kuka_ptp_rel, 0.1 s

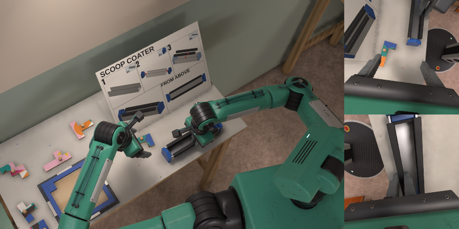R joints 72 -3 -83 99 73 -100 170, 406 158 45, 0 0 -100, 94 35 0, 11. L joints -27 78 35 129 105 -79 -39, 401 368 144, 15 -47 -87, -95 -31 0, 90. Torso joints 578. Base. Camera -168 481 1498, 43 -16 -89, -23 -97 6

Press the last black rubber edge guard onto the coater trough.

R: GRIP(0.3)
